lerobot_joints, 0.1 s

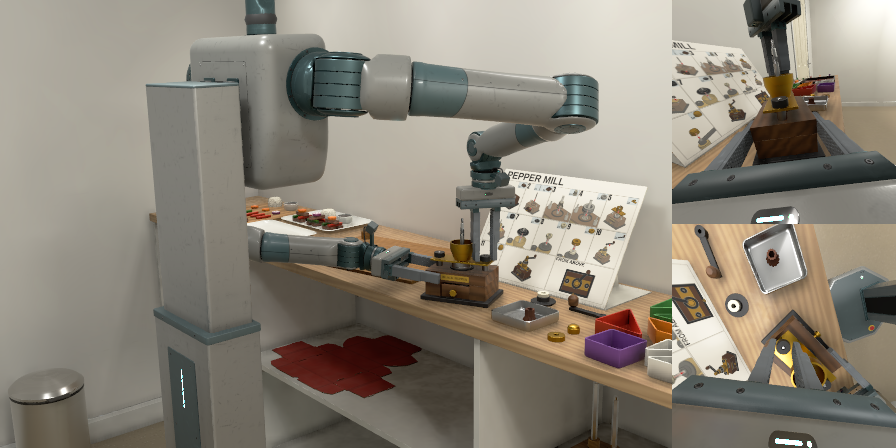R joints 84 38 -108 111 77 -71 -163, 533 -175 112, 0 0 -100, -86 51 0, 30. L joints 7 23 -46 97 109 -22 90, 491 -79 59, 39 -92 -9, -92 -39 0, 100. Torso joints 882. Base. Camera -842 -1400 607, 59 78 -22, 79 -61 -3
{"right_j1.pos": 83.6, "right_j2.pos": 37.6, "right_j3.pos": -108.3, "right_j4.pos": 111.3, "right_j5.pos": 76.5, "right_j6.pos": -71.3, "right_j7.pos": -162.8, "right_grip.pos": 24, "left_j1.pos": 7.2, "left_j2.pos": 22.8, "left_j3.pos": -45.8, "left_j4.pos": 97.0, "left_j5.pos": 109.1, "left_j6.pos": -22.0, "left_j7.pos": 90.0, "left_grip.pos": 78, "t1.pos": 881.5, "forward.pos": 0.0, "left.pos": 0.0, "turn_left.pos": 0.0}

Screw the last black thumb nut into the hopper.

{"right_j1.pos": 83.7, "right_j2.pos": 37.6, "right_j3.pos": -108.4, "right_j4.pos": 111.2, "right_j5.pos": 76.7, "right_j6.pos": -71.2, "right_j7.pos": -165.0, "right_grip.pos": 8, "left_j1.pos": 7.3, "left_j2.pos": 23.0, "left_j3.pos": -46.3, "left_j4.pos": 97.2, "left_j5.pos": 108.4, "left_j6.pos": -20.7, "left_j7.pos": 90.9, "left_grip.pos": 70, "t1.pos": 881.6, "forward.pos": -0.1, "left.pos": 0.0, "turn_left.pos": 0.0}
